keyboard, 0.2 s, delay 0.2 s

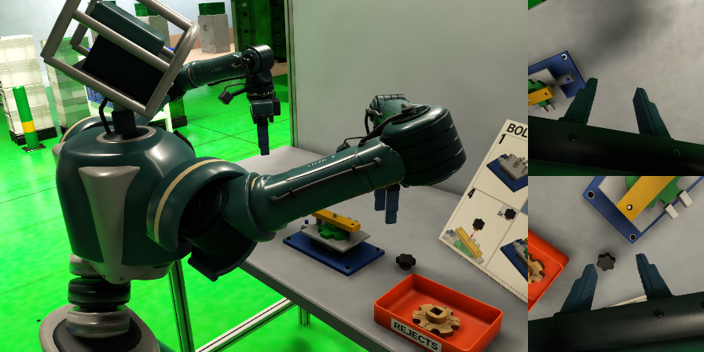R 221 433 849, 0 100 0, -12 0 99, 50. L -24 353 1075, 0 100 0, -10 0 99, 47. Base. Camera 555, -2 37 93, 100 6 0

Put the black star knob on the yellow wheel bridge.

R> d10 f7 s6 q6
